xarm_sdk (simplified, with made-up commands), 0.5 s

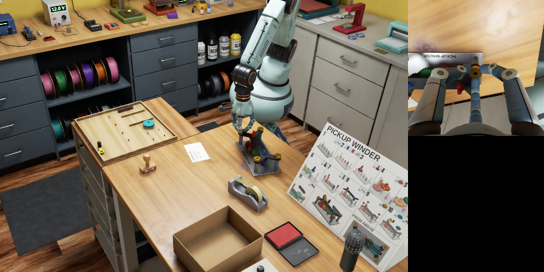R -18 -478 884, 1 0 -100, -22 97 0, 20, tips 0 -18 146, 15 9 146, -17 9 146. Base. Camera 533 -1814 1824, -40 73 -56, 88 48 1
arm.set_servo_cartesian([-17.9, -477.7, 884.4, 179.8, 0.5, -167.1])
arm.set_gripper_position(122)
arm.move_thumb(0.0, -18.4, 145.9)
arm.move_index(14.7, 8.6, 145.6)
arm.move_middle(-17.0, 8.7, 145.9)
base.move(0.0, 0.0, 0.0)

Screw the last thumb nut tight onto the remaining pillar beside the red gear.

arm.set_servo_cartesian([-17.8, -477.9, 884.5, 179.8, 0.5, -175.6])
arm.set_gripper_position(150)
arm.move_thumb(0.0, -21.3, 145.9)
arm.move_index(17.3, 10.1, 146.0)
arm.move_middle(-19.4, 10.2, 146.2)
base.move(-0.1, 0.1, 0.0)
